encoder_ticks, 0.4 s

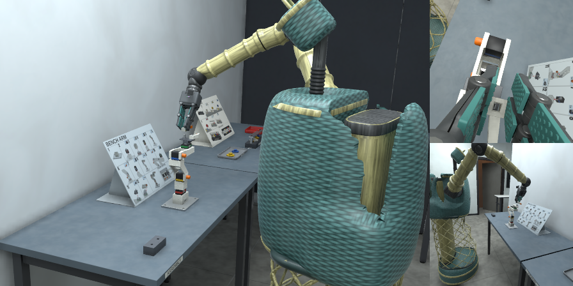R joints 144 31 16 96 -2 -61 75, 743 -237 334, -13 55 -83, 97 25 1, 19. Torso joints 660. Base. Camera -513 1289 764, 56 -79 -25, -81 -59 3
3684,2403,2233,3137,2025,1351,2899,19,660,0,0,2048

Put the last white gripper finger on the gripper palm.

3682,2404,2233,3139,2023,1355,2898,0,661,0,0,2048
